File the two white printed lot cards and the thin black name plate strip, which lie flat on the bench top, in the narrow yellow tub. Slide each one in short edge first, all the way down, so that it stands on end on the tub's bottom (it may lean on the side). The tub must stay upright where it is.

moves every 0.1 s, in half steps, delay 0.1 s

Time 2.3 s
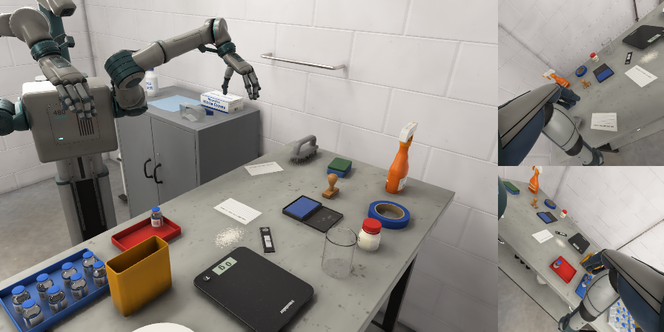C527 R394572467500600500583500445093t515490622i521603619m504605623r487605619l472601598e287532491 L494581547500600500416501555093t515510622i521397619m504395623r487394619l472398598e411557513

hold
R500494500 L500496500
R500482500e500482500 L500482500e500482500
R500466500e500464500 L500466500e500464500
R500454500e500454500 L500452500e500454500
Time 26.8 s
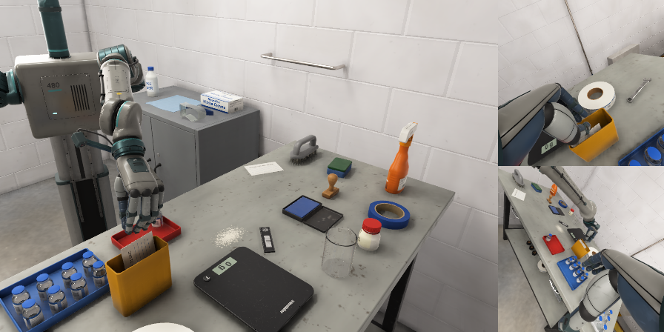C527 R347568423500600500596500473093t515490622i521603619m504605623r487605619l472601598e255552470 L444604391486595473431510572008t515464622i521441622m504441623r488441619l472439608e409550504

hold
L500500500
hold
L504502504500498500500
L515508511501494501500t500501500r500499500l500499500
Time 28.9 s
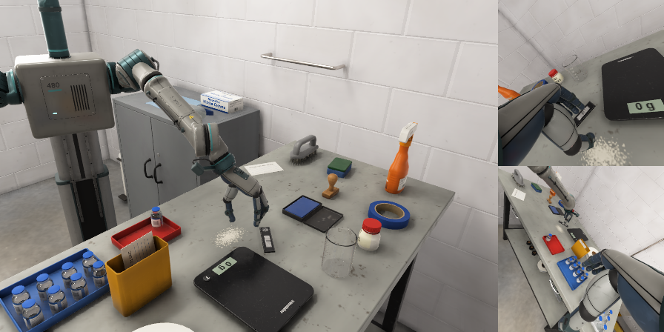C527 R347568423500600500596500473093t515490622i521603619m504605623r487605619l472601598e255552470 L502632436500599489402502519048t515484622i521421623m504420623r488420620l473419606e423557507

L549534536506482497500
L536520527504486499500
L519508515
hold
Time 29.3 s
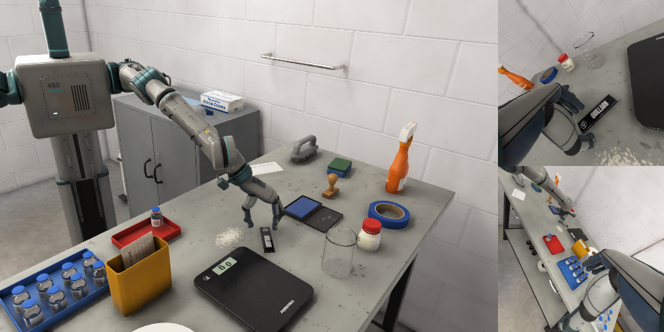C527 R347568423500600500596500473093t515490622i521603619m504605623r487605619l472601598e255552470 L514640444501600495400502505049t515484622i521421623m504420623r488420620l473419606e430567509

hold
L500500500
L500510500
L501520501
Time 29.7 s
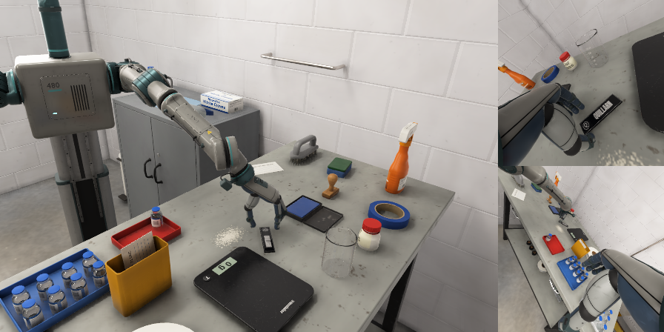C527 R347568423500600500596500473093t515490622i521603619m504605623r487605619l472601598e255552470 L514641445502600495400502504049t515484622i521421623m504420623r488420620l473419606e431568509

L503526500
L501522499t500492500i500502500m500507500r500506500l500503501
L500512500t500486500i500508500m500513500r500512500l500508501
L498508504m500513500r500512500l500510501
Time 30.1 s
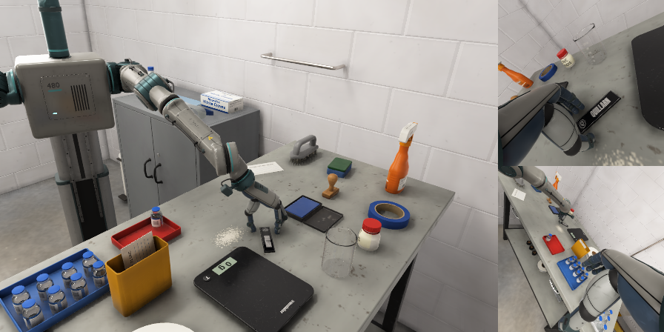C527 R347568423500600500596500473093t515490622i521603619m504605623r487605619l472601598e255552470 L515645445502600495400502505047t514484622i521421623m504422623r488422620l473420607e432571509

L501510504t501487499i500511499m500513499r500513500l500512501
L504510504t500490499i500508499m500506499r500506500l500507500
L503508506t500495500i500506500m500505500r500505500
L501508507t500501499m500499500l500505500
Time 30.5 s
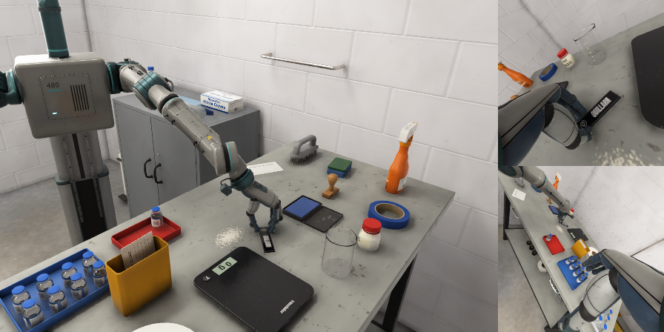C527 R346568423500600500596500473093t515490622i521603619m504605623r487605619l472601598e255552470 L514645445502600494400502505022t515472623i521433623m504437623r488437620l472433608e431570509

L501508516t499502499i500504500
L497508530t499491497m500503499r500504500l500506500
L493506552500506500500t500488497
L488506573500510500500t500489498
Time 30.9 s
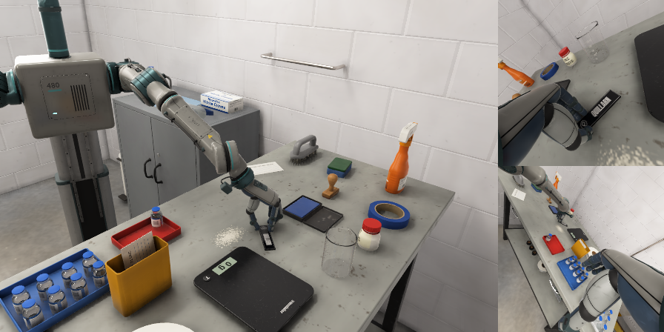C527 R347568423500600500596500473093t515490622i521603619m504605623r487605619l472601598e255552470 L514645448502600494400502504020t516471622i521436623m504437623r488440620l472438608e429566508

L485510590501516501500t499494499i500503499m500503499
L482510593503522500500t499493498m500504499
L479512592503528500500
L475512585503534503500t500491497i500504499m500505498
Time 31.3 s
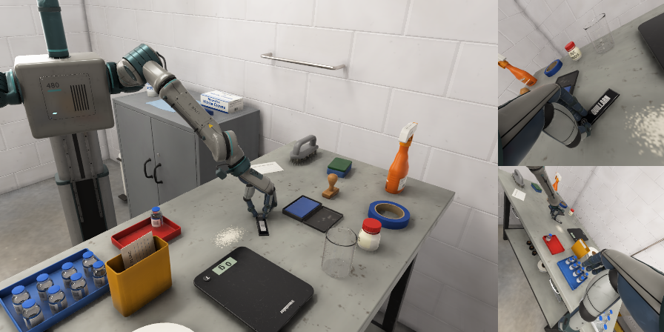C527 R346568423500600500596500473093t515490622i521603619m504605623r487605619l472601598e255552470 L511645465502600494401503516014t517466621i521437623m504437623r488443620l472440608e426549511

L470512571503536503500
L468512557503536503500t500489496i499506499
L467512544501538504500
L467512535501538504500t500488495i499508498m501505498
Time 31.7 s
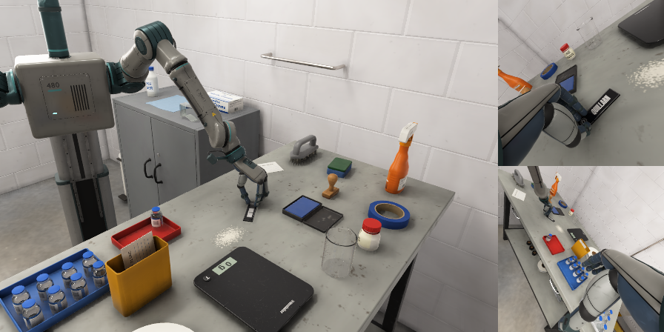C527 R346568423500600500596500473093t515490622i521603619m504605623r487605619l472601598e255552470 L506645480501600494408504540013t516465621i521437623m504438622r488443620l472440608e433536524

L467510530500536503500t501487495i500508498m501506499
L468510527501538501500t501486495i500508498
L465510521503538503500t502485494i500509498m500507498
L464510517501538504500t502484493
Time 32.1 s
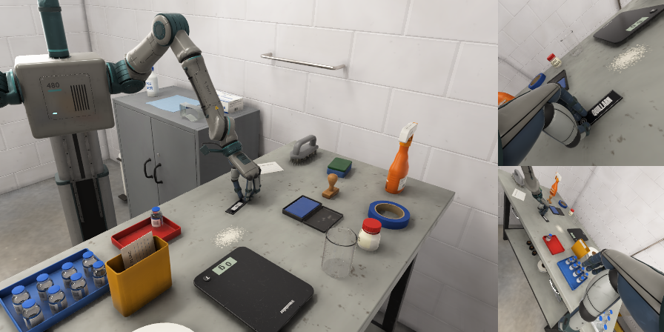C527 R346568423500600500596500473093t515490622i521603619m504605623r487605619l472601598e255552470 L499645486500600494423504564012t515465621i521438622m504437623r488443620l472440608e443530540

L464510514501538504500t503483492i500509497
L467510511503536503500t503481492i500510497m500508497
L466510507501538504500t504480491
L464510505500538503500i500511497m500509497
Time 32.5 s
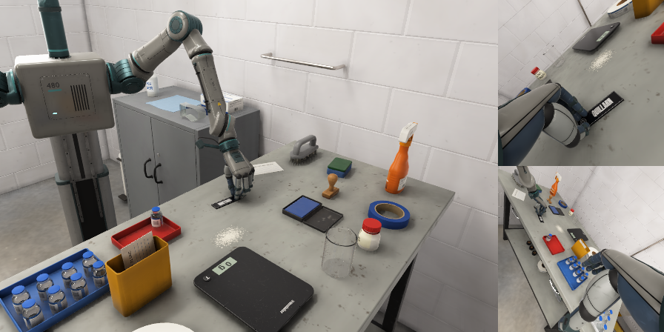C527 R346567424500600500596500473093t515490622i521603619m504605623r487605619l472601598e255552470 L492645488498600495442503582011t514464621i521439622m504437623r488443620l472440608e451531556

L464510503501538501500t504478490
L462510500501538501500t504477489i499512496
L462510497501538504500
L462510497501538504500t505478490m501509497
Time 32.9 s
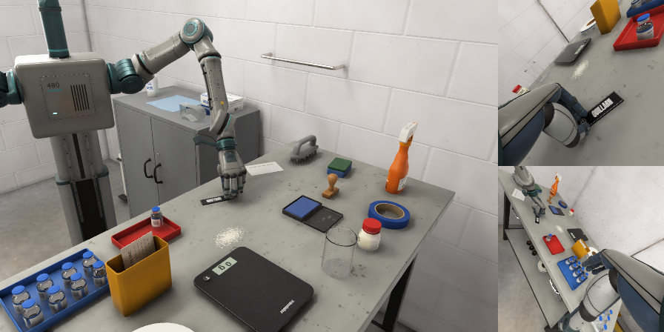C527 R346567424500600500596500473093t515490622i521603619m504605623r487605619l472601598e255552470 L485645489497600496467503594011t513464621i521439622m503437623r488443620l472440608e458539572

L462510497501538501500t505479490i500511497
L462510497501538501500i500502500e518564540
L462510494501538501500e516562529
L462510494503538503500t501484492m501511496
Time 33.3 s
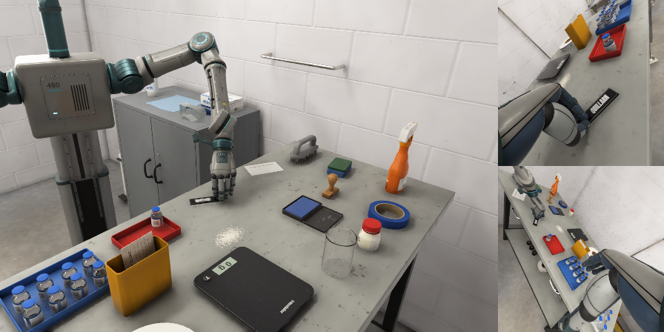C527 R346567424500600500596500473093t515490622i521603619m504605623r487605619l472601598e255552470 L478644487496600497493503600005t517461620i520449620m503435624r488443620l472440608e462552583

L462510494503538503500t501485493i500499500
L461510493501538501500t500491496i500496501m501509497
L459510491501538501500t500495498i501494502m501507498
L457512491503538503500t500490496i500498501m502509498
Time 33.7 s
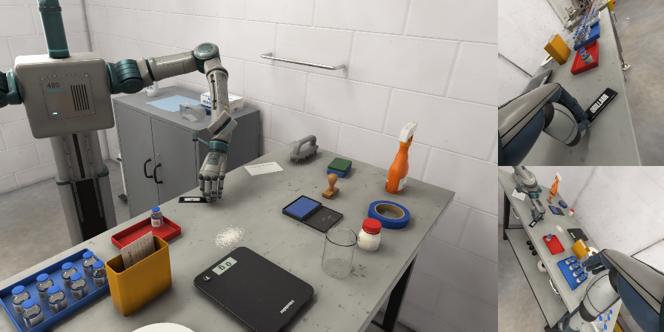C527 R347567424500600500596500473093t515490622i521603619m504605623r487605619l472601598e256552470 L470644485495600498520503598005t517461620i520447620m503435623r488443620l472440608e464560584

L457512488503538503500t500487494i500502499m501509497
L458510490501538501500t500487494m501507498
L458510490501536501500t499491496i500499500m501506498
L461510490503534500500t500485493i500501500m501508498
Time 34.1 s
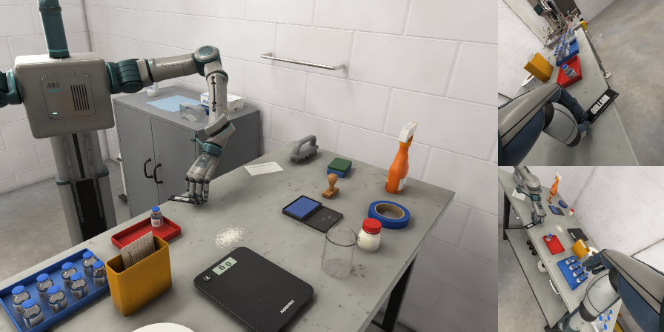C527 R346567424500600500596500473093t515490622i521603619m504605623r487605619l472601598e256552470 L462644483495600499546503589007t517463621i520446620m503437623r488443620l472440608e465561579

L469510493503528500500t501480490i500504499m501509497
L479510495501518501500t501478489i500505498
L487510498503510503500t501479490
hold
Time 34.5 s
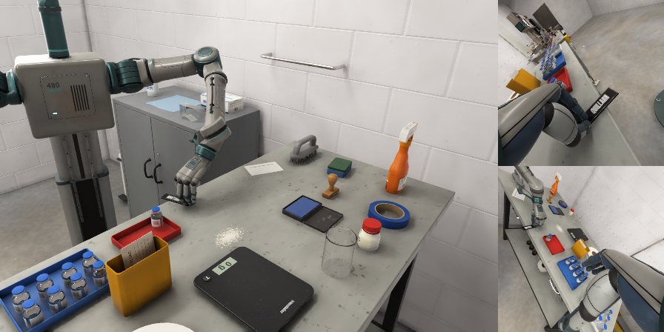C527 R346567423500600500596500473093t515490622i521603619m504605623r487605619l472601598e256552470 L456644481495600500562503579005t517463620i520449620m503436623r488443620l472440608e466561574

L496510501503502500500t501481491
hold
Lt501482492i500500501
Lt500483493
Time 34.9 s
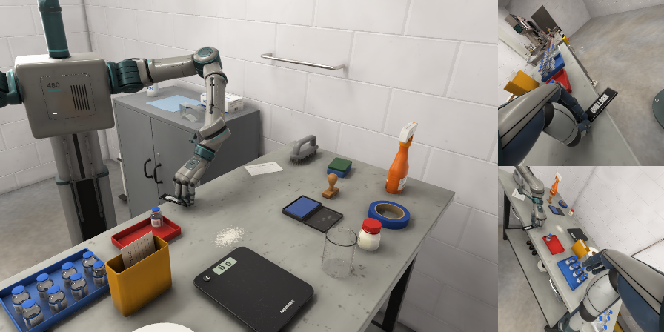C527 R346567424500600500596500473093t515490622i521603619m504605623r487605619l472601598e255552470 L456644480495600501563503578005t518462620i520449619m503436623r488443620l472440608e466561573

L499508501t500488495i500497501m501508498r500498500l500498500
L497504503t498499499i500491502m501503499r500494500l500495500
L497502503t498509502i501486503m501498500r500493499l500491500
L497496500t497511502i501488502m501497499r500493500l500493500
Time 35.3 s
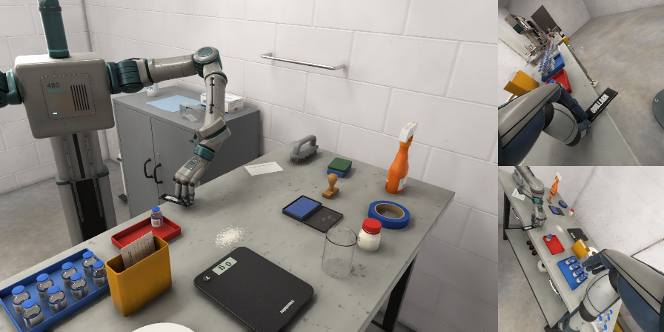C527 R347568423500600500596500473093t515490622i521603619m504605623r487605619l472601598e255552470 L455644481495600501563503578007t517462620i520445621m503435623r488440620l472438608e466561573

L493480501503504497500r500495500
L487466504502506493500t499505500i500496500m500496500r500496500l500497500
L474472507503512486500t500504500i500496500m500496500r500496500l500496500
L464484511508520479500t500504500i500496499m500496500r500496500l500495500
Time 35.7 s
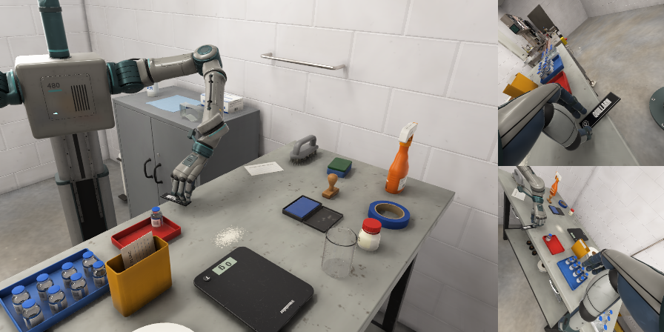C527 R347568423500600500596500473093t515490622i521603619m504605623r487605619l472601598e256552470 L454641481497600502565500576025t515472622i521433623m504432623r488432619l472431608e465559574

L458496511510524475500t500505500i500495500m500495500r500494500l500495500
L454502512508524473500t500505500i500495500m500496500r500495500l500495499e488464478
L455502514507524472500t500506500i500494500m500495500r500494500l500494499e486464475
L457500515507526472500t500505500i500495500m500496500e483460469
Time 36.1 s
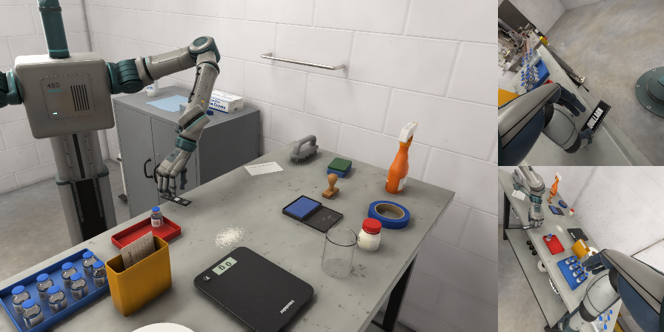C527 R347568423500600500596500473093t515490622i521603619m504605623r487605619l472601598e256552470 L446639484515599507575484564036t515478622i521427623m504426623r488426619l472425608e463551570

L455502516508526473500t500507500i500494500m500494500r500494500l500494499
L454504515508524473500m500495500
L457506512510524472500t500508500i500492500m500492500r500492500l500493498
L464506511510526472500t500503500i500497500m500497500r500497500l500497499
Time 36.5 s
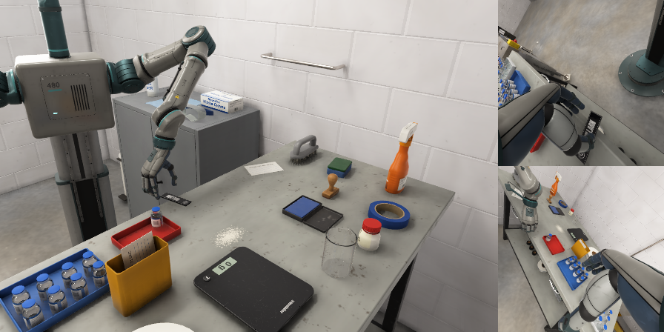C527 R347567423500600500596500473093t515490622i521603619m504605623r487605619l472601598e255552470 L437639487536593508580464548050t515485622i521420623m504420623r488420619l472418606e459542563

L474508507508526473500
L486510505508526473500t501497500i500503500m500503500r500503500l500503501
L493514501508524473500t501491499i499503500
L497516500508524473500t500496500i500503500m500504500r500504500l500500501e467486452
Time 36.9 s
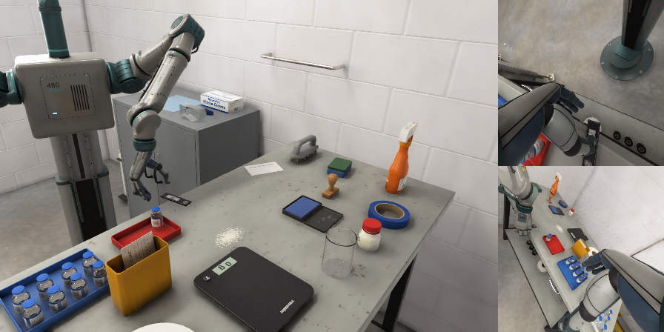C527 R347568423500600500596500473093t515490622i521603619m504605623r487605619l472601598e255552470 L432641488556582506578445530055t515488622i521417623m504417623r488417619l472415606e451533551

L500516500508524473500t500501500i500499500m500501500l500503501
L501514501508526473500t500493499i500504500m500503500r500505500l500505501
L501516501508526473500t500499500m500504500l500504501
L501516501508524473500t500499501i500503500r500502500l500503500
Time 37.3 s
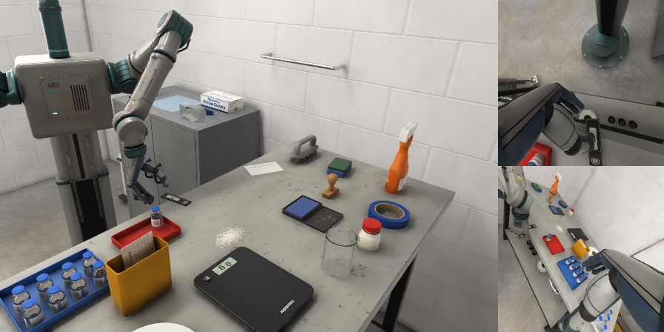C527 R347568423500600500596500473093t515490622i521603619m504605623r487605619l472601598e256552470 L433643488572569499569429512048t515483621i521420623m504420623r488421620l472419607e443530540

L501516501507524475500t500501501i500501500m500501500l500501500
L500514500505522476500t501486497i500509499m500505499
L500510500505516482500t500500499i500502500m500501500
L500506500503510489500t500503500i500499500m500499500l501501500
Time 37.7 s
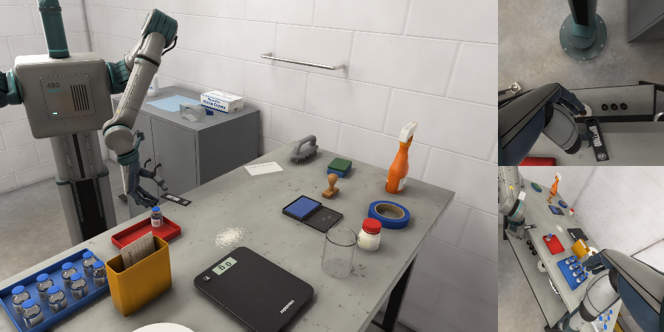C527 R347568423500600500596500473093t515490622i521603619m504605623r487605619l472601598e256552470 L433646488583555489555416496038t515478622i521425623m504424623r488423620l472422607e434530530

L503504500500506494500
L501502501
L500500500500500500500l500501500
hold
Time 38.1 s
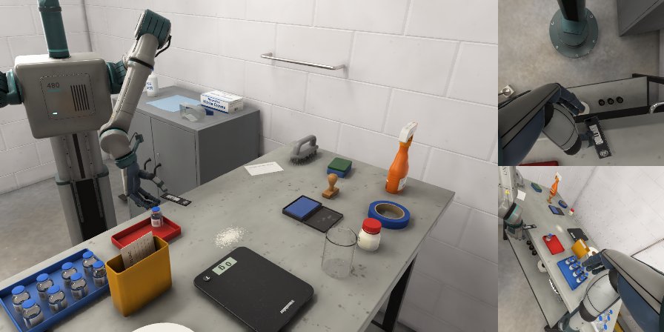C527 R347568423500600500596500473093t515490622i521603619m504605623r487605619l472601598e255552470 L434647488585550485549413492041t515480621i521424623m504424623r488423620l473422607e431530527

hold
L514502509500508500500t500495500i500506500m500505500r500506500l500509501e518502514
L528502515500514500500t500496500i500505500m500504500r500505500l500511501
L523504514t500496500i500506500m500504500r500505500
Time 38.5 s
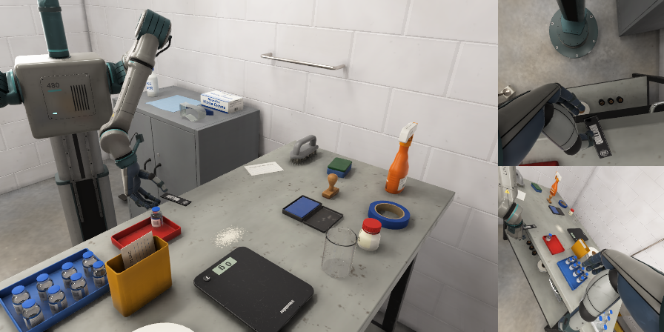C527 R346568423500600500596500473093t515490622i521603619m504605623r487605619l472601598e255552470 L435647488585550483549413491039t515479622i521426623m504425623r488425620l473426607e432530528

Lt500497500i500506500m500504500r500505500l500504500
Lt500497500i500506500m500504500r500505500l500506500
L499498499t500497500i500506499m500504500r500506500l500506500
Lt500496500i500506499m500504500r500505500l500507500
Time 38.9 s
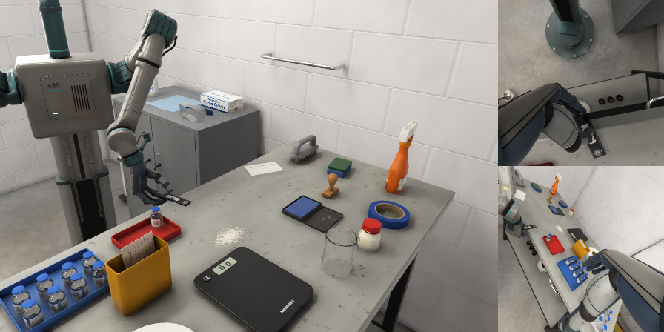C527 R347568423500600500596500473093t515490622i521603619m504605623r487605619l472601598e256552470 L438648490584550480549414489028t515475622i521434623m504431623r488432620l473436608e434530531

L501498501i500505499m500504500r500505500l500507499
Lt499496500i500502500m500504500r500505500l500506499
Lt499496500m500504500r500505500
Lt500496500i500501500m500504500r500506500
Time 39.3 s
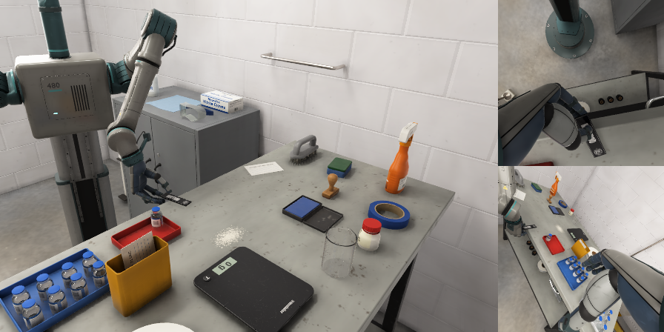C527 R347568423500600500596500473093t515490622i521603619m504605623r487605619l472601598e256552470 L438647490584550480549414489018t515471622i521440622m504436623r488439620l472445607e434529531

Lt500495500i500504499m500504500r500506500
Lt500495500i500504499m500504500r500506500
Lt500495500i500503499m500504500
L500498500t500495500i500498500m500504500l500496501
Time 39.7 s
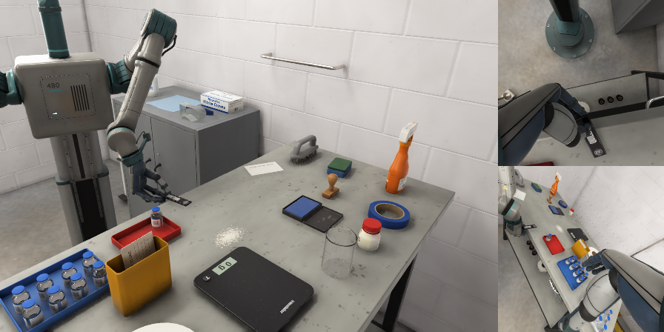C527 R347568423500600500596500473093t515490622i521603619m504605623r487605619l472601598e256552470 L438647490584550480549414489009t515465622i521443622m504441623r488446620l472446607e434529531

Lt500501500i500493501m500504500
L499496499t500501500i500493501m500505500
Lt500499500i500494501m500503500r500499500
L500498500t501487496i500503500m500501499r500496500l500501500
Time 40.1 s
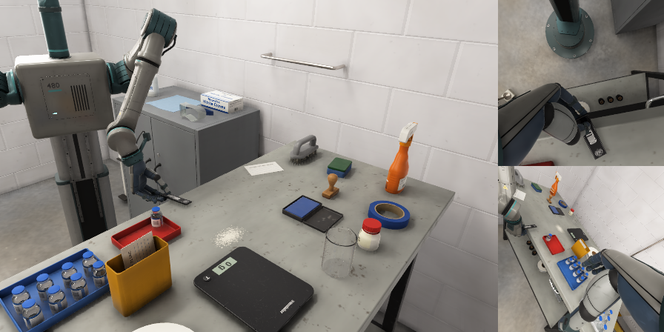C527 R347568423500600500596500473093t515490622i521603619m504605623r487605619l472601598e256552470 L437647490584550480549414489008t515464622i521437622m504446623r488448620l472442608e434529531

Lt503477490i499511498m500503497r500497500
Lt504473485i499515495m500508495l500502500
Lt503478488m501511494
L500498500i500513496m501513494r500501500l501502500
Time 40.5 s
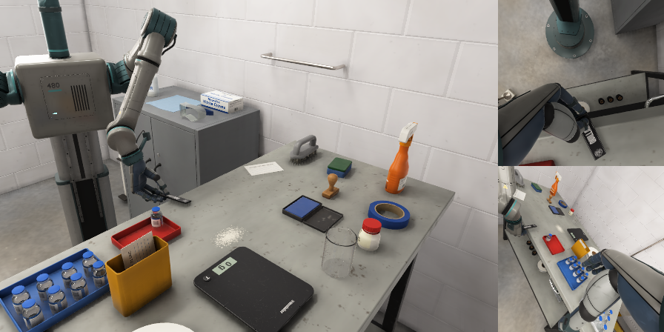C527 R347568423500600500596500473093t515490622i521603619m504605623r487605619l472601598e256552470 L438646490584550480549413489000t516456620i520439622m503444623r488445620l472443607e434529531

L500486500
L503468497500498503500t502479489
L509450492494490505500
L512440486491482508500e519476553
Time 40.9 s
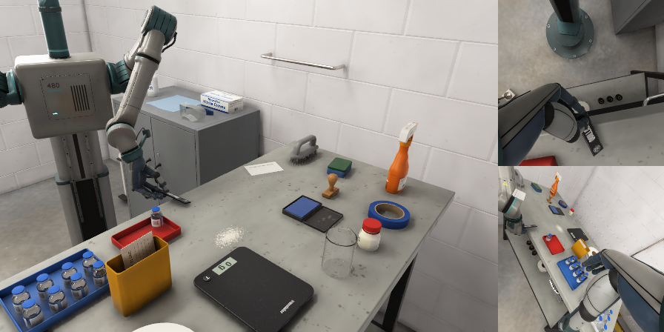C527 R347568423500600500596500473093t515490622i521603619m504605623r487605619l472601598e256552470 L438643490584551481549414489000t516456620i521440622m502447622r488446620l473445607e434527534

L518440481488476511500
L522444477485472513500
L525450477484470515500
L525452477484468515500
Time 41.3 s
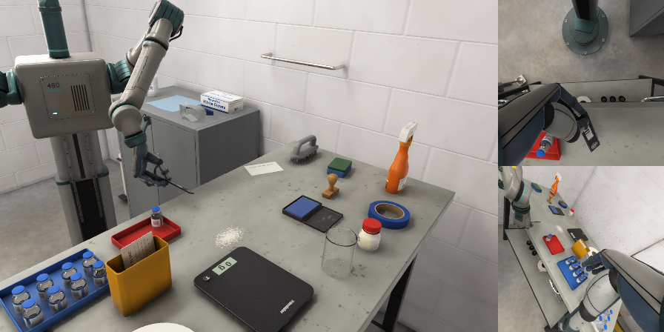C527 R347568423500600500596500473093t515490622i521603619m504605623r487605619l472601598e255552470 L441630486582556489557418506000t516456620i521440622m502447622r488446620l473445607e438523546

L525452477484468515500t500478489m503511494l500501500
L524452476482468513500
L520456471484470512500e512502522
L514460465485470513500
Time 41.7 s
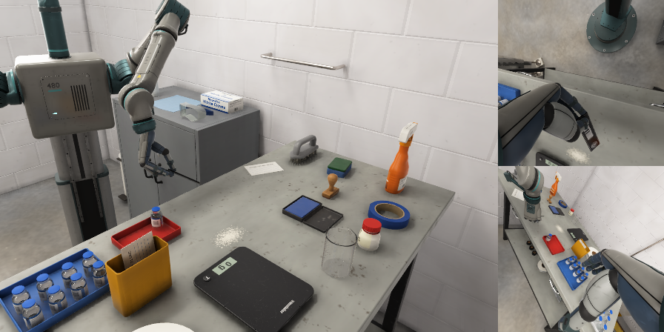C527 R347568423500600500596500473093t515490622i521603619m504605623r487605619l472601598e255552470 L446620482577564501561427530000t516456620i521440622m503447622r488446620l473446607e441522554

L508468458484470515500
L501474450482470513500
L497478446482470513500
L497478446484470515500t499479489i499513496m502512494l500499500
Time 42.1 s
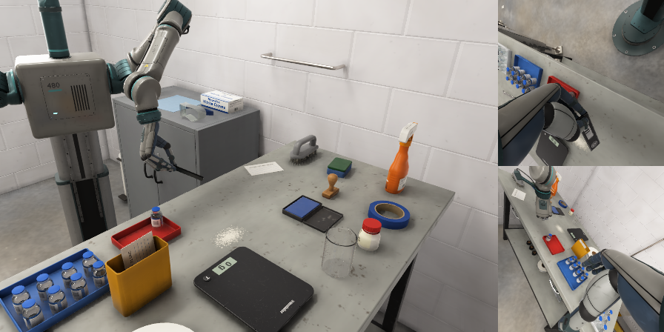C527 R347568423500600500596500473093t515490622i521603619m504605623r487605619l472601598e255552470 L448613473568572509558438553000t516456621i521440622m503447622r488446620l473446607e441522554

L498478448484470515500
L498478448482470513500
L498478448482470513500
L498476448482470513500
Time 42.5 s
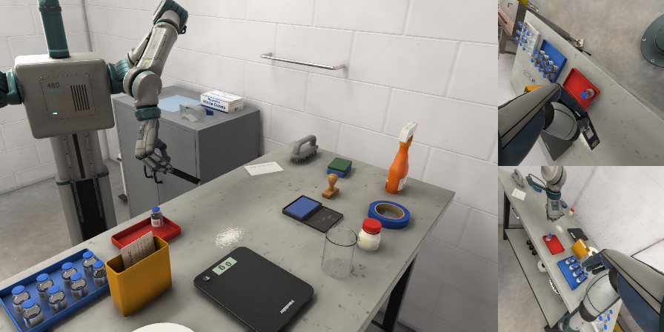C527 R347568423500600500596500473093t515490622i521603619m504605623r487605619l472601598e256552470 L448609462558580514550452572000t516456621i520440622m504447623r488446620l473445607e439522549

L497476449484470515500
L497476446484470515500t498479489l500501500
L498478448482470513500e493506477
L497480449482470513500
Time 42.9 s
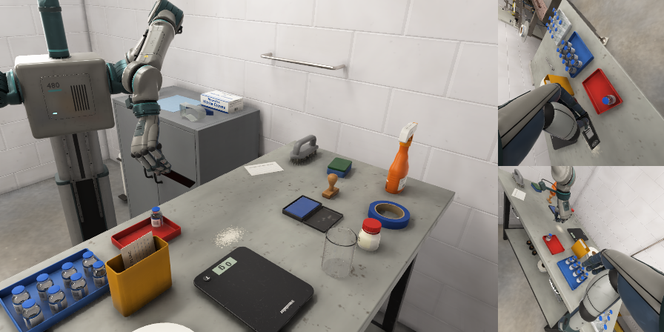C527 R347568423500600500596500473093t515490622i521603619m504605623r487605619l472601598e256552470 L447604450545588516536466587000t516456621i520441622m504447623r488446620l473446607e437523543

L498480450482470513500
L498480448482470513500
L498478448484468515500
L498478450484470515500t497480489m501513493l500499500
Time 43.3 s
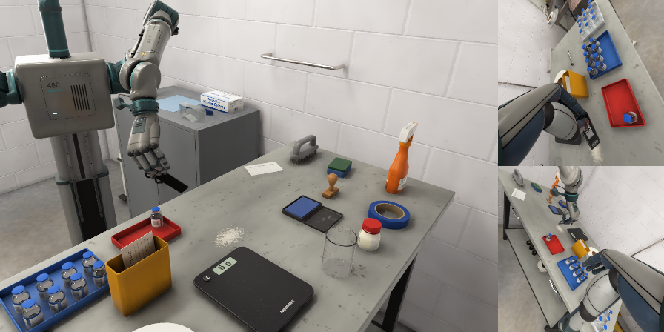C527 R347568423500600500596500473093t515490622i521603619m504605623r487605619l472601598e255552470 L446600439532594513517481597000t516456621i520441622m504446623r488446620l473446607e434524538

L498478450482470513500
L498478450482470513500
L498478450482470513500t497480489m504514492
L497478449482470513500
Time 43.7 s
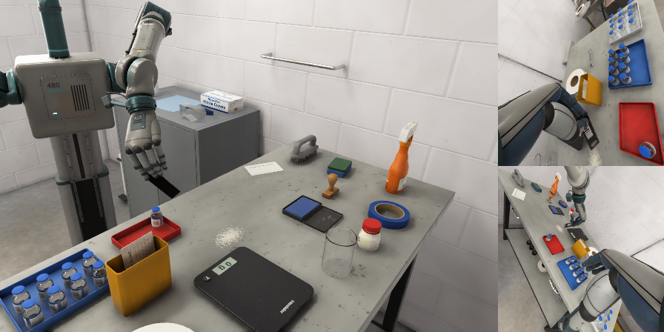C527 R347568423500600500596500473093t515490622i521603619m504605623r487605619l472601598e255552470 L445595428519598507495494600000t515456621i519440622m501447622r488446620l473446607e430525532

L498478448482470513500
L498478448482470513500
L500486449484470515500
L501490448482470513500
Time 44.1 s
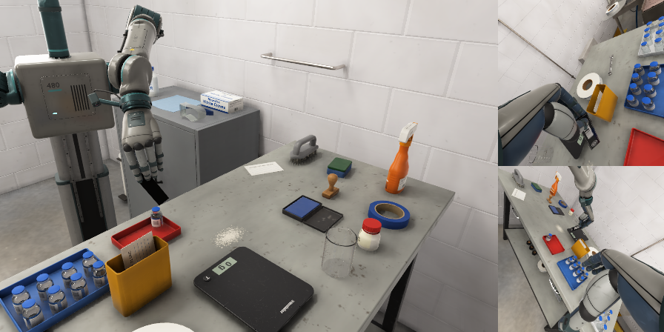C527 R347568423500600500596500473093t515490622i521603619m504605623r487605619l472601598e255552470 L445590416509600498473505596000t515456621i520441622m503447623r488446620l473446607e424527525

L504498448482470513500
L504500445482470513500
L504502445482470513500
L507502445482468513500t496480490m502514492
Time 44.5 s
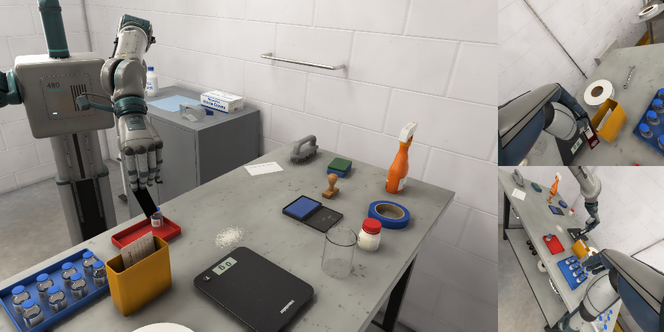C527 R347568423500600500596500473093t515490622i521603619m504605623r487605619l472601598e255552470 L445589404500599486451512586000t515456621i520441622m503447623r488446620l473446607e419533517

L505502446482470513500
L505502449484472512500
L503502462490480509500
L501502477494488505500
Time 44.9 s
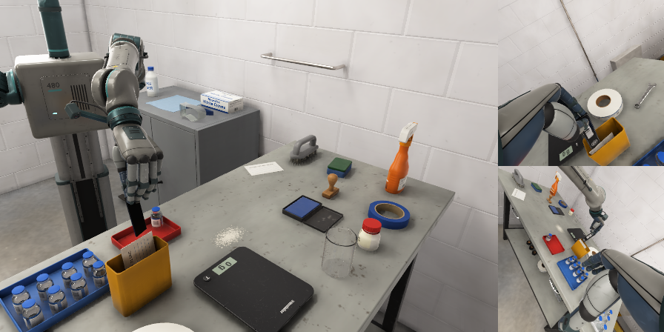C527 R347568423500600500596500473093t515490622i521603619m504605623r487605619l472601598e255552470 L447589392494596473431516571000t515457621i520441622m505446623r488446620l473446607e415545508

L502500490496494501500
L500498497497498500500
hold
hold
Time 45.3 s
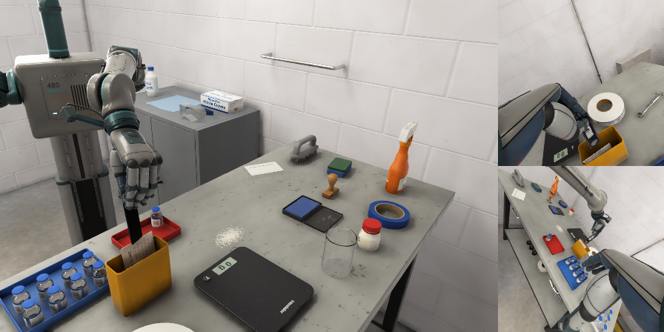C527 R347568423500600500596500473093t515490622i521603619m504605623r487605619l472601598e255552470 L447590389493595470427516566000t515457621i520441622m505446623r488446620l473446607e414551506

L504506496
L507510493499502499500
L509522489497506497500
L512532489496510496500
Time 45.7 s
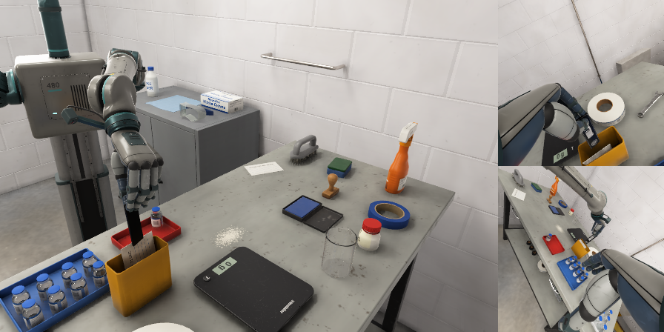C527 R347568423500600500596500473093t515490622i521603619m504605623r487605619l472601598e255552470 L447591388493595469427517567000t515457621i520441622m505446623r488446620l473446607e414553505

L510544493495514494500
L508556500496514493500
L505560506496514493500
L502562509495516494500
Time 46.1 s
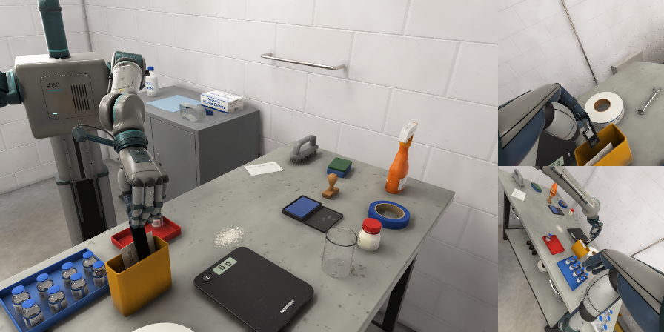C527 R347568423500600500596500473093t515490622i521603619m504605623r487605619l472601598e255552470 L450600387495594467435522572000t515457621i520441622m505446623r488446620l473446607e416554505

L501550507495512494500
L503542506497506497500
L500532503
L501524501
